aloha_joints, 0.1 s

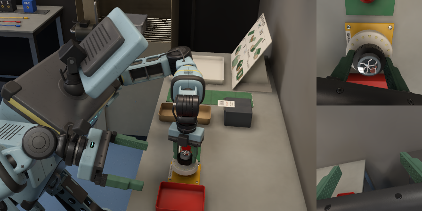R joints 36 101 35 127 -96 47 43, 490 -328 379, 92 29 -26, 28 -96 -6, 110. L joints 136 27 -97 103 -77 86 163, 484 83 77, 0 -1 -100, 100 -3 0, 54. Torso joints 346. Camera 731 -885 896, -29 80 -52, 94 33 -1
[2.378, 0.463, -1.693, 1.791, -1.341, 1.509, 2.852, 0.49, 0.629, 1.761, 0.604, 2.223, -1.678, 0.828, 0.743, 1.00, 0.346]

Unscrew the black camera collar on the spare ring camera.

[2.384, 0.463, -1.690, 1.785, -1.334, 1.515, 2.870, 0.40, 0.629, 1.761, 0.604, 2.224, -1.679, 0.829, 0.744, 1.00, 0.346]
